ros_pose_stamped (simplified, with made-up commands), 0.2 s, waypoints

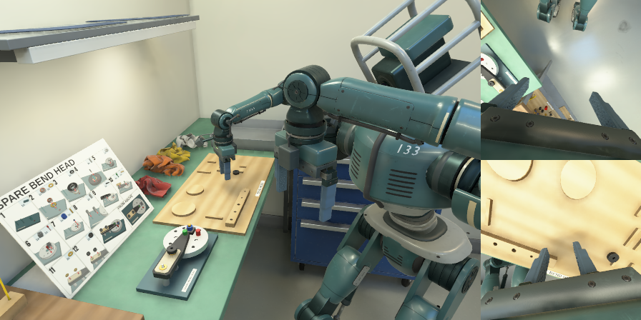R 271 -523 92, 1 1 -100, -19 -98 -1, 44. L 414 47 328, 0 0 -100, 0 100 0, 110. Base. Camera 779 442 662, -46 -78 -43, -85 53 -4
right_pose: {position: {x: 0.2713, y: -0.5233, z: 0.0921}, orientation: {x: -0.995, y: 0.095, z: -0.005, w: 0.004}}
right_gripper: {position: 0.0437}
left_pose: {position: {x: 0.4141, y: 0.0465, z: 0.3276}, orientation: {x: 0.001, y: -1.000, z: 0.001, w: 0.000}}
left_gripper: {position: 0.1100}
base: {forward: 0.0000, left: 0.0000, turn_left: 0.000}

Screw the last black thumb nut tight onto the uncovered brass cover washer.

right_pose: {position: {x: 0.2299, y: -0.5602, z: 0.0841}, orientation: {x: -0.999, y: 0.034, z: -0.004, w: 0.004}}
left_pose: {position: {x: 0.4142, y: 0.0465, z: 0.3275}, orientation: {x: 0.001, y: -1.000, z: 0.000, w: 0.000}}
base: {forward: -0.0003, left: -0.0003, turn_left: 0.000}
